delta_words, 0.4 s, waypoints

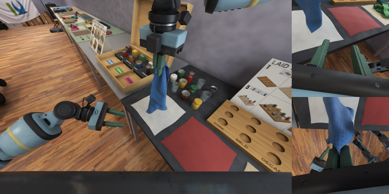R 40 188 282, 0 100 -1, 79 0 -61, 3. L -108 397 212, 93 36 0, 0 0 -100, 44. Base. Head 0 49. Camera 1320, 0 75 66, 100 0 0

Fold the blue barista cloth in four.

R right 0 tipaway 0 close 3 B500500500
